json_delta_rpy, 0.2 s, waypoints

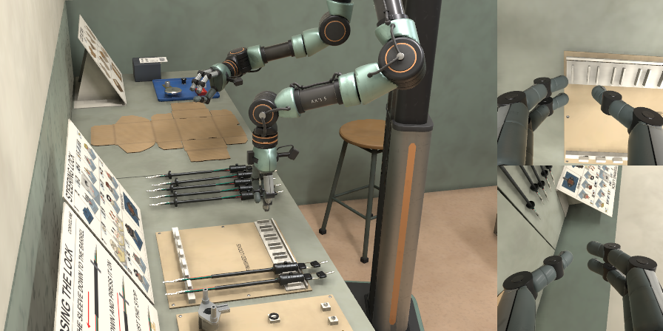R 508 -39 198, 47 86 -21, -1 24 97, 16, tips 0 -17 146, 12 16 146, -12 16 147. L 281 407 77, 0 0 -100, -30 95 0, 27, tips 0 22 145, 12 -22 146, -12 -21 146. Base. Camera 213 1824 804, 7 -91 -41, -100 -8 1

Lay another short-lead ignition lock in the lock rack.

{"right": {"position": {"x": 0.1, "y": -0.4, "z": -0.2}, "thumb": {"thumb_x": 0.0, "thumb_y": 0.0, "thumb_z": 0.1}, "index": {"index_x": 0.0, "index_y": 0.1, "index_z": 0.0}, "middle": {"middle_x": 0.0, "middle_y": 0.0, "middle_z": -0.3}}, "left": {"position": {"x": 16.2, "y": -51.9, "z": 0.0}, "rotation": {"roll": 0.0, "pitch": 0.1, "yaw": -0.3}, "thumb": {"thumb_x": 0.0, "thumb_y": 0.1, "thumb_z": 0.0}, "index": {"index_x": 0.0, "index_y": -0.1, "index_z": -0.1}, "middle": {"middle_x": 0.0, "middle_y": 0.8, "middle_z": -0.1}}}
